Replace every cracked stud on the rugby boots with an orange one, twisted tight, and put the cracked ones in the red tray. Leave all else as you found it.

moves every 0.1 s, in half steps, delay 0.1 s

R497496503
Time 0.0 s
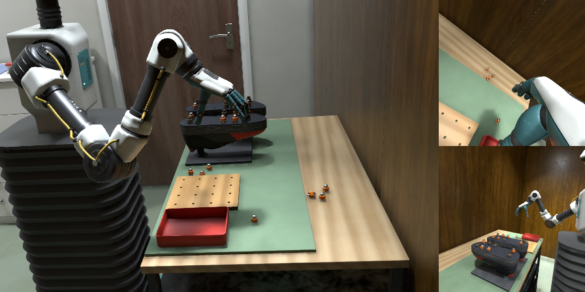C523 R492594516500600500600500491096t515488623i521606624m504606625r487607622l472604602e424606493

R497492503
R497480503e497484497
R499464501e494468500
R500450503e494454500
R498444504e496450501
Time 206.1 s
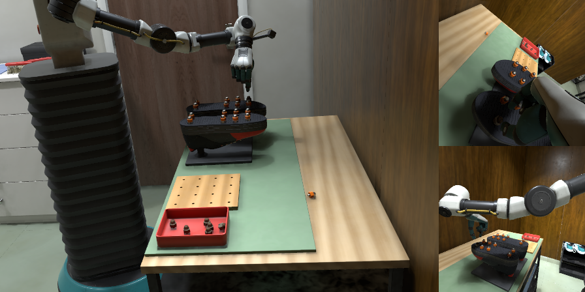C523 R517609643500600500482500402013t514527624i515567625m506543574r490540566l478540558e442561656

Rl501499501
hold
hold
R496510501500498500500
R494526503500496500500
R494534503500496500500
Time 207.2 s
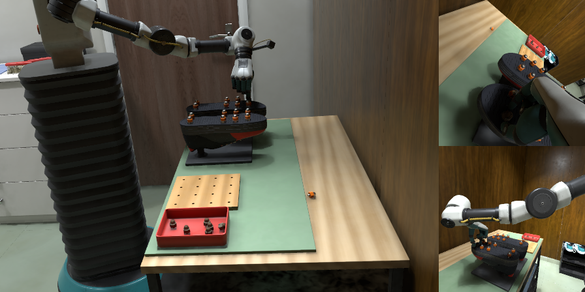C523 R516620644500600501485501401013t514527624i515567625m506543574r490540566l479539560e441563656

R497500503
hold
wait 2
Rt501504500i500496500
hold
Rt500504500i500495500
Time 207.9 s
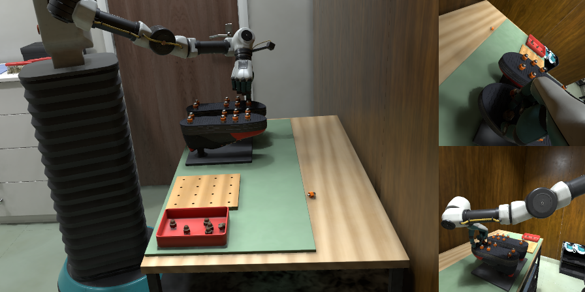C523 R516620644500600500485500401010t515529624i515565625m506543574r490540566l479539560e441562657

Rt500504500i500495500
Ri500495500
Rt501505499i501493498
Rt502521492i504479491m500500497r500500497l500500498
Rt504534484i507466482
R499496501500490500500t505538480i508463479m500500497r500500497l501500497
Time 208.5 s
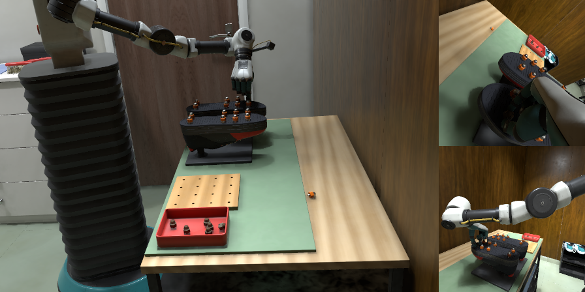C523 R516620644500600500485500401004t515533624i516560625m506544573r490540565l479539558e441562656

R499496501500474500500t505538480i508463478m500500497r500500497
R497494500500462500500m500500497r500500497l501501497
R496494501500456500500t503535483i507465481m500500497r500500497
R497496500499458499500t502536482i507464480m500500497r500500497l500500498
R499496501499460499500t500531486i506469484m500500497r500501497l500500498
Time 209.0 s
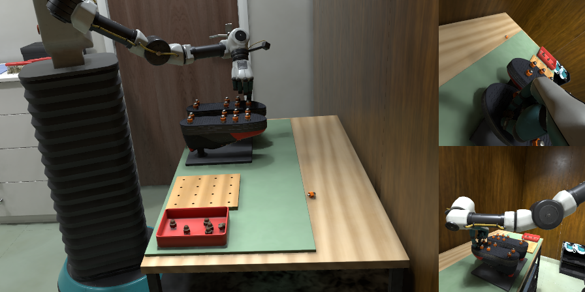C523 R516620644499600500509500400003t518534624i516560625m506544569r490540561l479540555e434573655

R499496501500460500500t500534483i507466481m500500497l500500498
R501496501501460499500t499537480i508463478m500500497r500501498l500501498
R501496501501462499500m500500497r500501498
R501496501500464497500t497537480m500501498l500501499
R501496501499468499500i508462478r500501499l500501499
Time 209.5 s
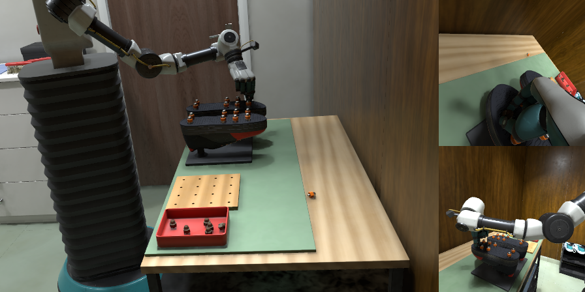C523 R516620644499600500546500411003t521534624i516560625m507544564r490541557l479541552e425583653

R501496501500470500500
R501496501501476499500
R501496501501488499500t497537481r499501499
hold
hold
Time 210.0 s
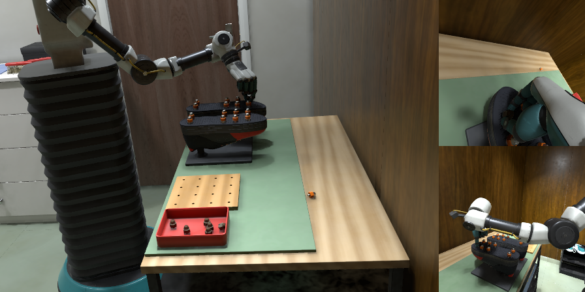C523 R516620644500600500563500422003t516534624i516560625m507545563r490542556l478541551e422586651

hold
R497496500500476500500t503535483i507464480
R497496500500452500500t504529487i506469485m500500499
R496496498500434500500t505525490i504473488
R496496498500422500500t507523491i504477490
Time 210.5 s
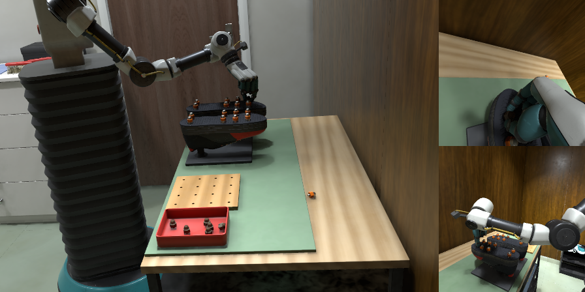C523 R517620644500600500578500438004t510533624i516559625m507545563r490543556l478541551e419590647

R496496498500416500500t507521492i503479491
R496496498500416500500t506520493i503481492
R497496500500416500500t504519494i504482493
R497498500500416500500t502519494i503482493
R497498503500416500500t501518494i502483494
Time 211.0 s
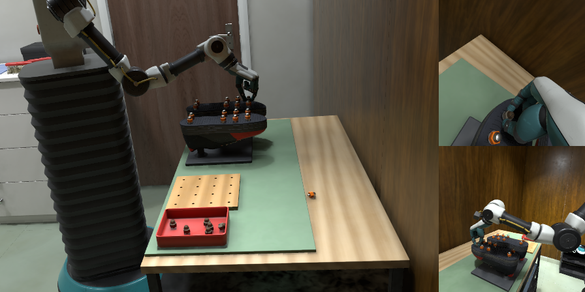C523 R517620644500600500600500500005t514532624i516559625m507545562r490543556l478541551e416593636

R497498503500416500500t502518494
R497498500503416500500i503484494
R497498500503416500500
R499498501501416501500
R497496503501416501500
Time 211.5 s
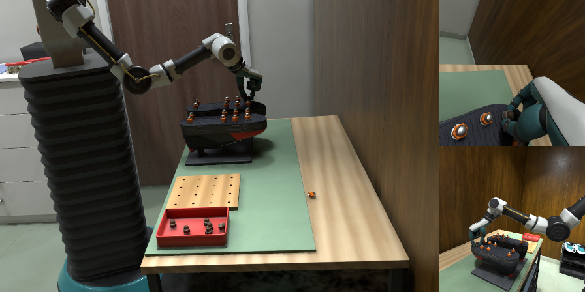C523 R517620644500600500568500574005t515532624i516560625m507545562r490543556l478541551e426586621

R497496503501416501500
R497498503500418500500
R497496503500426500500
R497494503501436501500
R497492500501450501500
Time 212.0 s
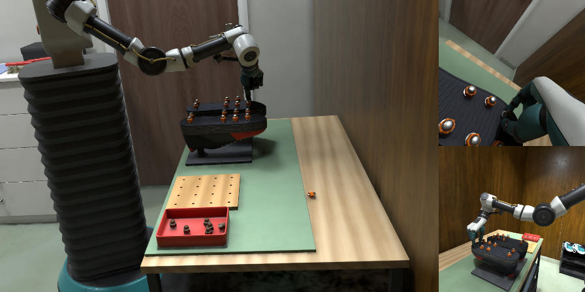C523 R517620644500600500504500600005t516532624i517560625m507545562r490543556l478541551e442568625

R496490501500462500500
R496490501500478500500
Rt500516495
hold
hold
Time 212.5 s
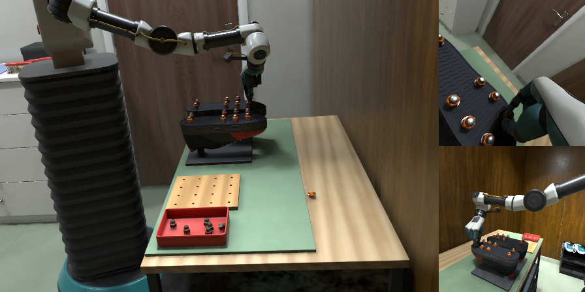C523 R517619644500600500481500598005t515533624i517560625m507545562r490543556l478541551e448558628

hold
R493496504
R493496504
Rt502517495
hold
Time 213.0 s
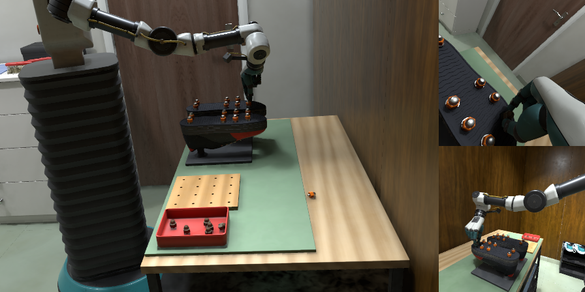C523 R517619644500600500481500598005t515532624i517560625m507545562r490543556l478541551e447559628

hold
R493472495500508500500t503517494
R494452484500518500500
R488454457499536499500
R485468433500550500500
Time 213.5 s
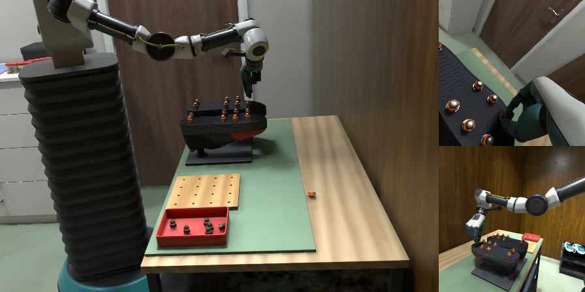C523 R517613642500600500490500599005t515533624i517560625m507545562r490543556l478541551e442568622

R481480423500554500500
R486486431501550499500
R490490450500538500500t502514496i501486495
R493492474501522501500t501509497i500491497
R495496491500510500500t501507498i500493498m500500501
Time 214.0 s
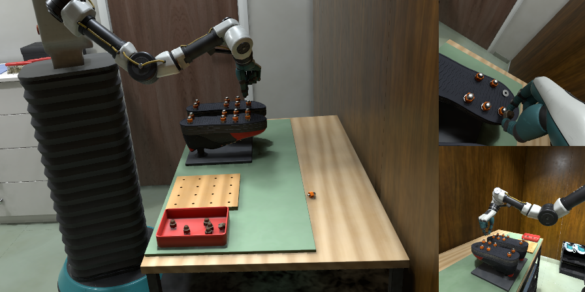C523 R513609625500600500530500595005t516532624i516560625m507545562r490543556l478541551e431577605

hold
Rr500500501
R497496500500500500500l500500501
hold
R497496500
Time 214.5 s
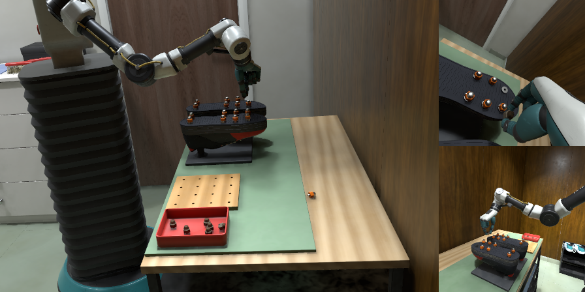C523 R513610624500600500533500594006t516532624i515561626m507545563r490543557l478541551e430577604

hold
R499496501
R500496500
hold
hold
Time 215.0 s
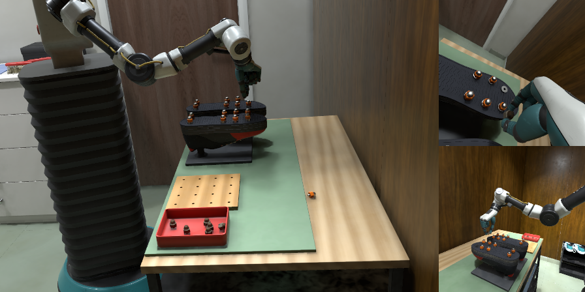C523 R513610624500600500533500594006t516532624i515561626m507545563r490543557l478542552e431577604

hold
B500498498
B500492492
B499484483
B498475473
B497467465
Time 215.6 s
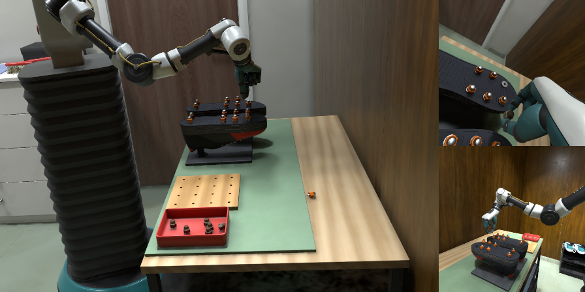C523 R512609614500600500536500593006t516532624i515561626m507545563r490543557l478542552e429576594

B497461460
B496458456
B496456454
B496457454
B496459456
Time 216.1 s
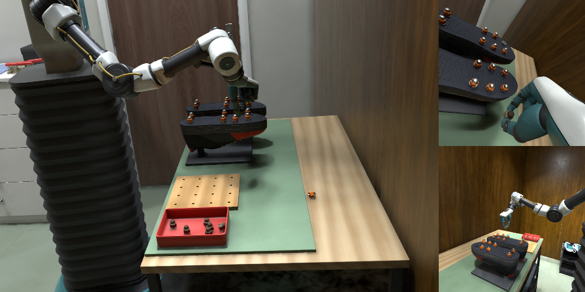C523 R506610571500600500549500587006t516532624i515561626m507545563r490543557l478542552e420576567

B496464461
B497469467
B498477476
B499485485
hold
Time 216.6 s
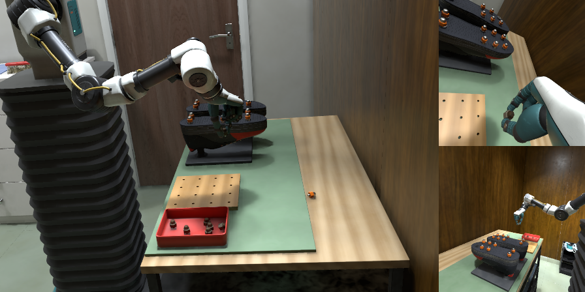C523 R493610534500600500561500579006t516532624i515561626m507545563r490543557l478542552e408577542

hold
hold
Rt499507498m500500501
hold
hold
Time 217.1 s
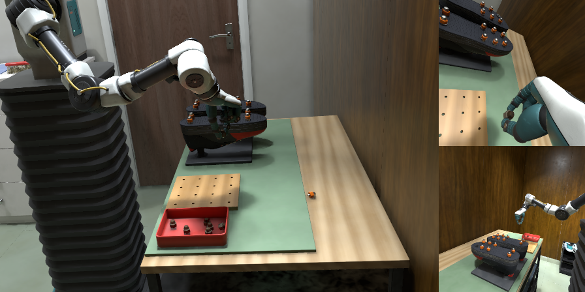C523 R492609532500600500562500579006t515532624i515561626m507545563r490543557l478542552e407577540

hold
hold
hold
R488514484500516500500
R476534459500532500500
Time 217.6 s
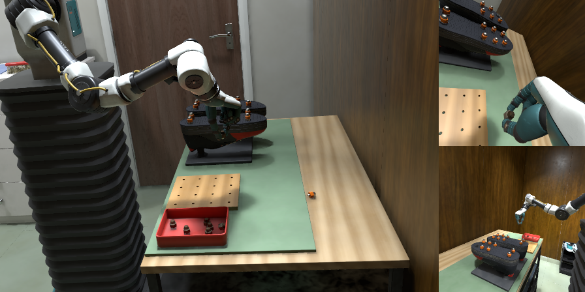C523 R492610532500600500562500579006t514532624i515561626m507545564r490543557l478542552e407577540

R461558433500552500500t502508498i502491497
R454572417499566499500r500500499
R450586410499574499500t502509498i502490497m500500499l501500499
R452590414499574499500t501511497i501489497
R458598424499574499500t501513496i501487496
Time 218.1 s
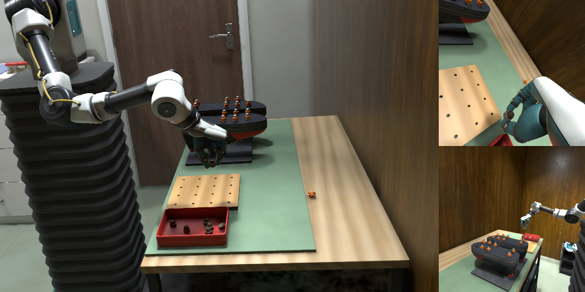C523 R481629511500600500594500535006t515532624i516560625m507545563r490543556l478541551e384583530

R466602436499572499500t501514495i502486495
R479594462499548499500t502516495i503484494r500501500
R492574488499520499500t502516495i503483494
R499546501
R500520503497502500500
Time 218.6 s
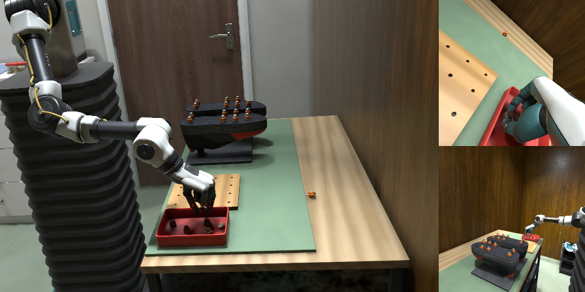C523 R475650500500600501600500494005t515532624i516560625m507545563r490543556l478542551e380588535

R500504503t501511497i502489496
Rt501507498i501493498
R497496503500500500500
Rm500500501
Rl500500501
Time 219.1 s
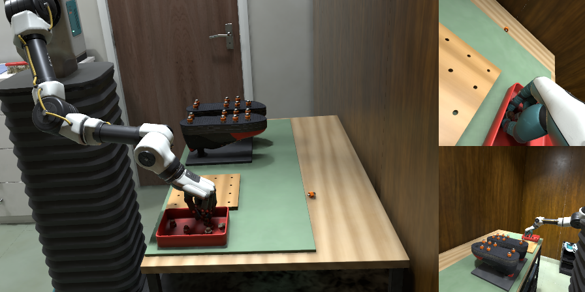C523 R475653500500600500600500493006t515532624i516561626m507545563r490543556l478542551e381589537

Rt500504499i500496499
Rt500499500i500499500m500500499l500500499
R500494503t500498500i500502500l500500499
R500492503t500496500i500504500
R499480501
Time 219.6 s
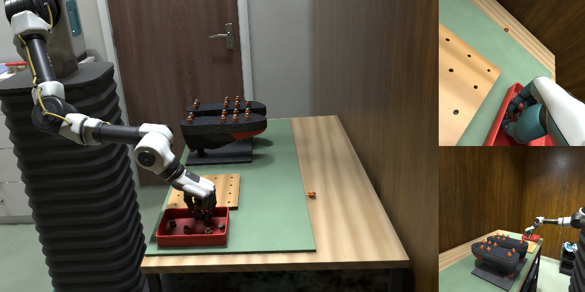C523 R475653500500600500600500493008t515530624i516562626m507545563r490543556l478542550e381589537

R499460501t500498500i500504500m500500502r500499501l501500501
R482446489500516500500m500499506r500499502l501499503
R455446471500542500500r500499503l501498506
R430460453500562500500i499500500m500500506r500498507l500499504
R415476442500570500500m500500502
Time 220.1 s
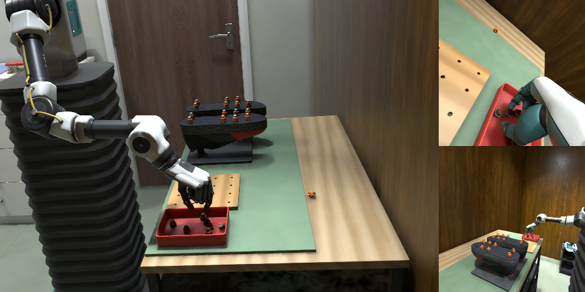C523 R469643496500600499596500474013t515527624i516567626m507543568r490542559l479540555e369586530

R411488438500572500500m500500502r500500503l500500502
R409494436500576500500m499500502r500500502
R409498436500576500500r500500502
R409500436500574500500m500500502l500500502
R408498435500576500500m500500502
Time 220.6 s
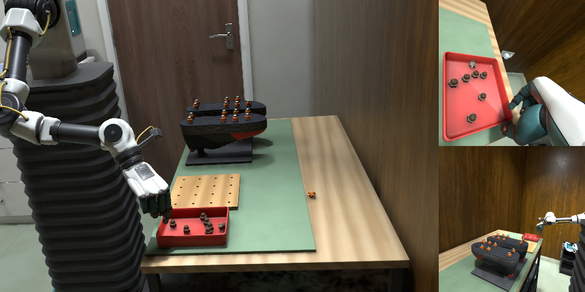C523 R446641479500600500560500420013t515527624i515567626m506543571r490541565l478540557e353578521

R410498434500576500500m500500502
R408500432500576500500m500500502l501500501
R408500435501576501500
R409498436501576501500l501499501
R408498435500576503500
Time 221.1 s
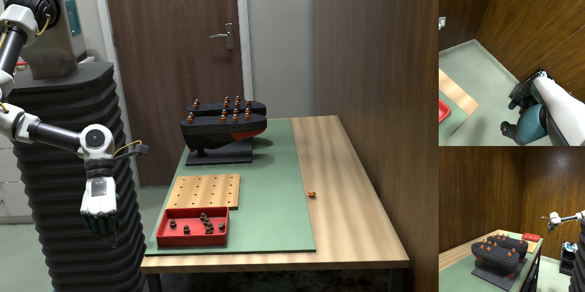C523 R422642462501600500496500400012t515527624i515567626m506543574r490541566l479540559e349569515

R408498435500574503500
R411498438501574501500
R422498447500564500500
R440496460500548500500
R463496477500530503500
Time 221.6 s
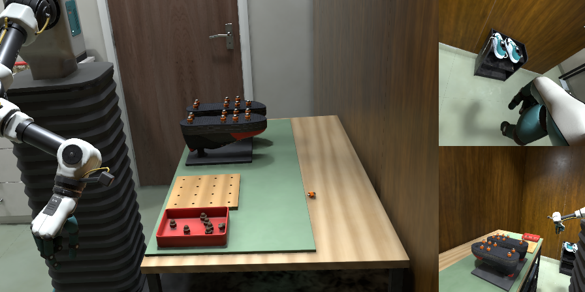C523 R401642447501600500441500419012t515527624i515567626m506543574r490541566l479539560e352566512

R481494491500518503500
R493496498
hold
hold
hold
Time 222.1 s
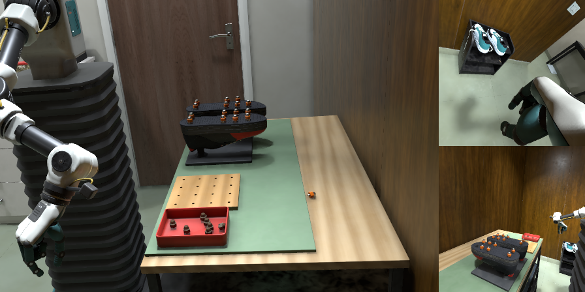C523 R396642443500600500430500429012t515527624i515567626m506543574r490541566l479539560e355567513

hold
hold
R501494504
hold
hold
R500496503
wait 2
B500499502
B499497508
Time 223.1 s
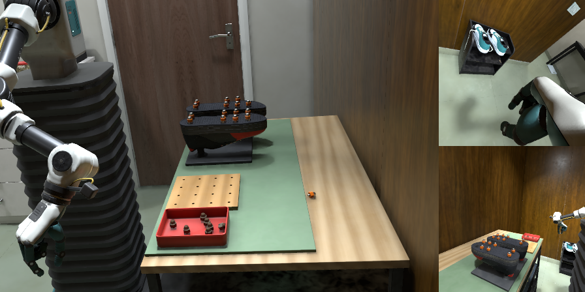C523 R396642443500600500430500429012t515527624i515567626m506543574r490541566l479539560e355567512

B498495517
B497492526
B497489534
B496486542
B495483550
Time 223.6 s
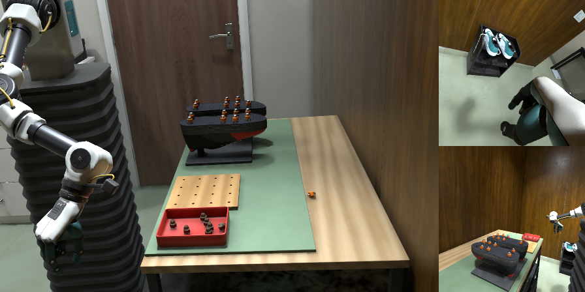C523 R409642443500600500435500424012t515527624i515567626m506543574r490541566l479539560e362567509

B495481556
B495479563
B494478568
B493476572
B493475575
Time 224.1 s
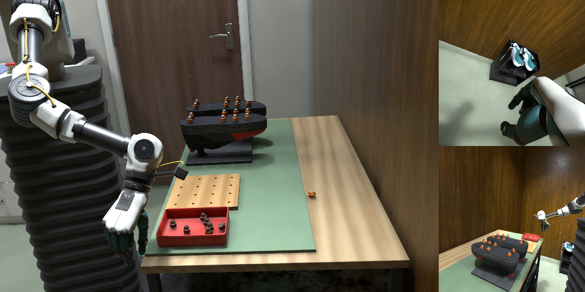C523 R451642449500600500457500410012t515527624i515567626m506543574r490541566l479539560e392567501

B494474579
B494474580
B493473580
B493473581
B494474579
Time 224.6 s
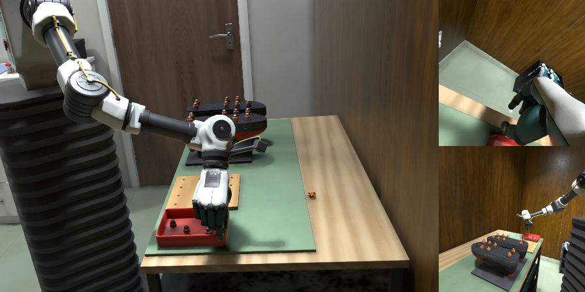C523 R497642470500600500486500401012t515527624i515567626m506543574r490541566l479539560e426567502

B494475576
B493476572
B494478567
B495480562
B495481557
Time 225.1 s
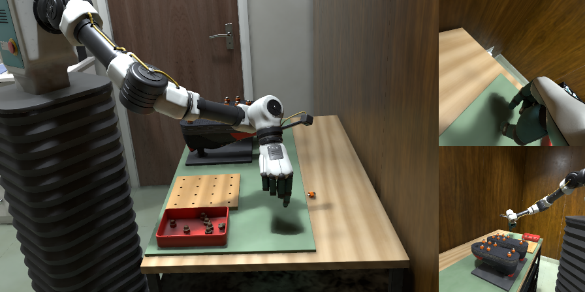C523 R530642497500600500511500401012t515527624i515567626m506543574r490541566l479539560e450567509

B495484550
B496486543
B497489534
B497491526
B498494517
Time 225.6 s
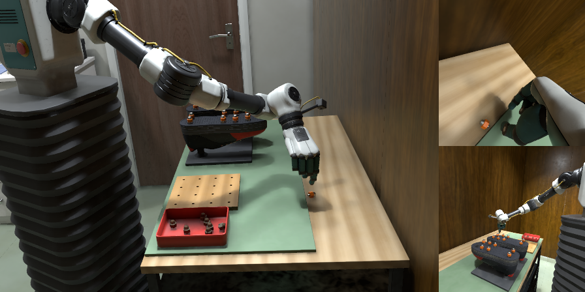C523 R549642523500600500530500405012t515527624i515567626m506543574r490541566l479539560e469567519

B499498508
hold
hold
hold
hold
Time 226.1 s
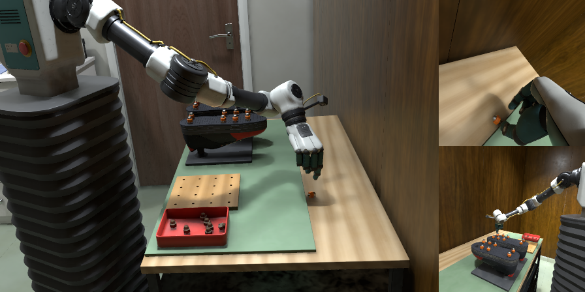C523 R551642526500600500532500405012t515527624i515567626m506543574r490541566l479539560e470567520

hold
hold
hold
hold
hold
hold
